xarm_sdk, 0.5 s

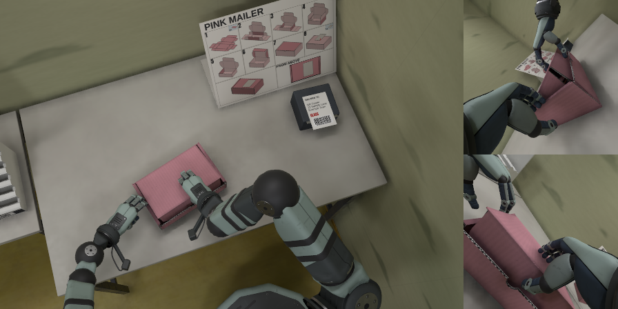R 536 -127 896, 27 -2 -96, 96 -8 27, 58, tips 12 7 105, 17 79 106, 3 76 105, -10 74 102. L 591 18 869, 14 -45 -88, -25 84 -47, 36, tips 13 -15 104, 17 -63 105, 3 -64 105, -11 -64 102. Base. Camera 218 -1 2143, 24 -22 -95, -66 -75 0
right.set_servo_cartesian([535.6, -127.0, 896.1, 164.0, -0.1, 85.1])
right.set_gripper_position(607)
right.move_thumb(12.2, 7.1, 104.6)
right.move_index(17.4, 78.5, 106.5)
right.move_middle(3.3, 76.0, 104.8)
right.move_ring(-10.2, 73.8, 102.3)
left.set_servo_cartesian([590.6, 17.5, 869.2, -151.7, 0.4, -163.1])
left.set_gripper_position(379)
left.move_thumb(12.5, -15.1, 104.2)
left.move_index(17.2, -63.3, 105.3)
left.move_middle(3.0, -64.0, 104.9)
left.move_ring(-10.5, -64.3, 102.0)
base.move(0.0, 0.0, 0.0)

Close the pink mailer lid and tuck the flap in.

right.set_servo_cartesian([530.1, -126.8, 889.8, 174.4, -0.1, 85.1])
right.set_gripper_position(427)
right.move_thumb(12.6, 14.9, 104.6)
right.move_index(17.4, 78.2, 106.5)
right.move_middle(3.3, 73.2, 105.2)
right.move_ring(-10.3, 74.3, 102.3)
left.set_servo_cartesian([589.5, 19.5, 852.9, -153.9, -0.1, -162.9])
left.set_gripper_position(221)
left.move_thumb(12.7, -15.7, 104.2)
left.move_index(16.9, -48.8, 102.6)
left.move_middle(3.0, -63.5, 104.9)
left.move_ring(-10.6, -64.1, 102.0)
